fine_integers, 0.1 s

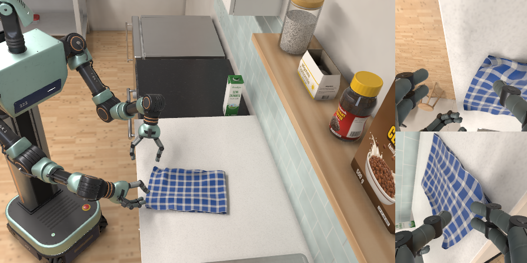R 719 -15 978, 42 71 -57, -6 -60 -80, 24, tips 0 -21 145, 12 20 146, -12 20 147. L 594 137 985, 19 -42 -89, 76 63 -13, 83, tips 0 50 146, 12 -50 147, -12 -50 147. Camera 1348 -701 2194, -38 62 -68, 80 59 9
71905,-1508,97772,-21890,3017,-4453,2385,0,-2105,14526,1151,2000,14644,-1151,1979,14692,59439,13692,98524,11292,25021,-4414,8337,0,5040,14594,1151,-4979,14691,-1152,-5035,14660

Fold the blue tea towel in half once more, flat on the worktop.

73378,-319,97174,-22555,2443,-4719,2411,0,-2038,14521,1151,2035,14639,-1151,1921,14684,59407,13682,98530,11293,25021,-4422,8376,0,5073,14592,1152,-5011,14690,-1152,-5073,14703
